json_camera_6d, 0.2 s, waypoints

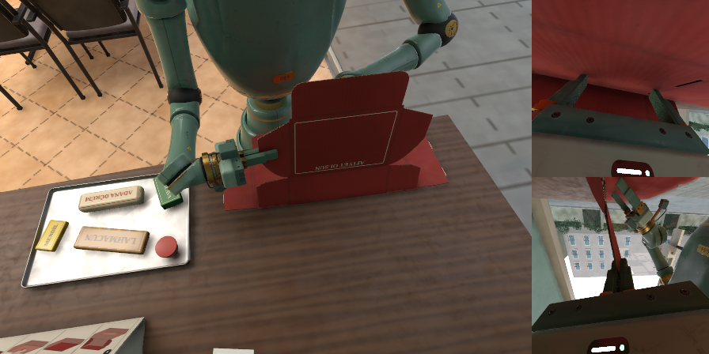R 12 -55 633, 96 -24 14, -27 -66 70, 2. L 236 -30 773, 10 98 18, 99 -11 0, 110. Base. Camera 1482, -5 -50 -86
{"right": {"position": [0.012, -0.055, 0.633], "rotation": [0.076, 0.713, 0.697, -0.268, -0.658, 0.703], "gripper": 0.002}, "left": {"position": [0.236, -0.030, 0.773], "rotation": [-0.023, -0.178, 0.984, 0.994, -0.105, 0.004], "gripper": 0.110}, "base": [0.000, 0.000, 0.000]}

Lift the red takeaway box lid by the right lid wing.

{"right": {"position": [0.016, -0.057, 0.643], "rotation": [0.078, 0.713, 0.697, -0.303, -0.649, 0.698], "gripper": 0.000}, "left": {"position": [0.238, -0.027, 0.781], "rotation": [-0.024, -0.201, 0.979, 0.994, -0.106, 0.002], "gripper": 0.110}, "base": [0.000, 0.000, 0.000]}
